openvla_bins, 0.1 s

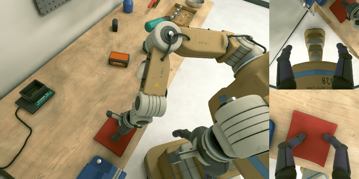R -84 173 714, -46 42 78, 24 -79 57, 51, tips 0 -34 145, 0 34 146. L 135 183 415, -8 56 82, -27 -81 52, 126, tips 0 75 146, 0 -74 147. Camera 709, 9 -56 -82

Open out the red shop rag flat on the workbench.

128 127 127 128 128 128 109 128 128 128 128 128 128 128 128 128 128 128 128 255 128 128 128 128 128 128
